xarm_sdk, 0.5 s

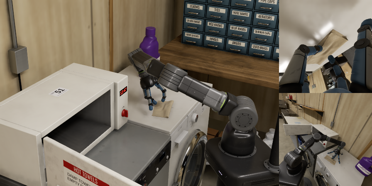R 233 -433 883, -39 31 -87, -68 54 50, 28, tips 0 -22 146, 109 0 134, 0 22 146, -107 0 136. Camera 889 1308 1845, -27 -85 -44, -96 29 2
arm.set_servo_cartesian([232.8, -433.4, 883.0, 150.0, 0.0, -128.6])
arm.set_gripper_position(159)
arm.move_thumb(0.0, -22.4, 146.5)
arm.move_index(108.9, -0.1, 134.1)
arm.move_middle(-0.3, 21.6, 146.1)
arm.move_ring(-106.8, -0.1, 135.8)

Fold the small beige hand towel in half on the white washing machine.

arm.set_servo_cartesian([235.4, -435.0, 935.1, 171.4, 0.2, -128.6])
arm.set_gripper_position(169)
arm.move_thumb(0.0, -22.9, 146.6)
arm.move_index(113.6, -0.1, 129.5)
arm.move_middle(-0.3, 23.0, 147.0)
arm.move_ring(-113.5, -0.1, 129.7)
